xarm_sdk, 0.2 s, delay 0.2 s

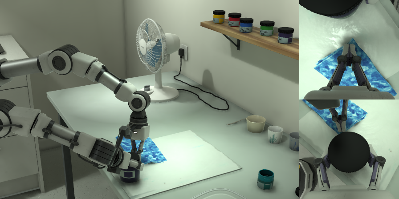R 734 109 58, 8 78 -62, 100 -9 1, 70. L 721 203 22, 0 -20 -98, -100 7 -1, 0. Camera 1233 -1063 806, -32 87 -37, 94 33 -2
right.set_servo_cartesian([734.5, 109.3, 57.6, 179.3, -51.8, 85.3])
right.set_gripper_position(621)
left.set_servo_cartesian([720.6, 203.5, 21.6, -179.4, -11.3, -93.9])
left.set_gripper_position(0)

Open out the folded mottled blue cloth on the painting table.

right.set_servo_cartesian([737.0, 108.1, 54.1, 179.3, -51.8, 85.3])
right.set_gripper_position(837)
left.set_servo_cartesian([718.8, 190.4, 23.8, -179.8, -11.7, -93.9])
